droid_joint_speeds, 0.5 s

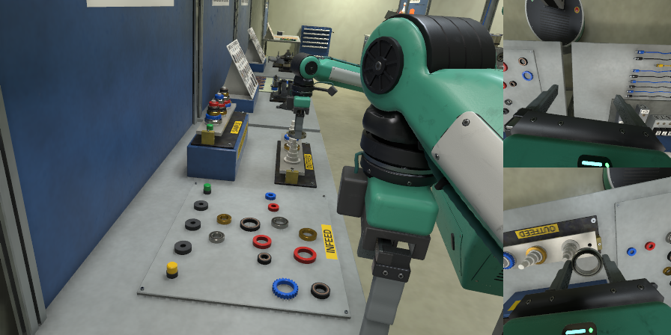R joints 81 79 -70 111 93 -101 23, 485 -464 164, -1 1 -100, -16 99 1, 59. L joints 121 86 -82 133 -60 115 -125, 320 387 293, 0 -1 -100, 0 100 -1, 110. Torso joints 604. Camera 380 703 537, 19 -90 -40, -97 -24 7

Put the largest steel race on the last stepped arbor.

[-0.09, 0.06, -0.01, -0.20, -0.08, 0.09, -0.27, 0.55, 0.00, 0.00, 0.00, 0.00, 0.00, 0.00, 0.00, 0.00, 0.000]
